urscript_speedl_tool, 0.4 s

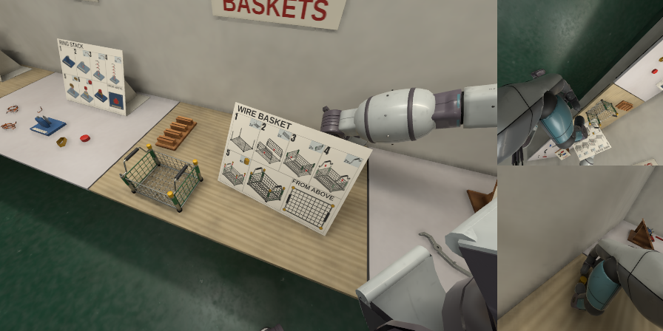R 429 630 610, 11 96 26, 99 -11 -2, 13, tips 25 35 132, 26 82 136, 9 54 93. L -723 344 37, 69 -3 72, -6 -100 2, 5, tips 24 -40 133, 27 -76 136, 9 -54 93. Base. Head -27 51. Camera 1480, 0 77 63, 100 0 0

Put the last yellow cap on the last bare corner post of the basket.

speedl(in_tool([0.000, 0.000, 0.000, 0.00, 0.00, 0.00]), a=5) # right
rq_move(241) # right
set_thumb([-0.001, 0.012, 0.000]) # right
set_index([0.000, -0.011, 0.000]) # right
set_middle([0.000, 0.000, 0.000]) # right
speedl(in_tool([0.000, 0.000, 0.000, 0.00, 0.00, 0.00]), a=5) # left
rq_move(245) # left
set_thumb([0.000, 0.000, 0.000]) # left
set_index([0.000, 0.000, 0.000]) # left
set_middle([0.000, 0.000, 0.000]) # left
set_base([0.000, 0.000, 0.000])
set_head([0.00, 0.00])
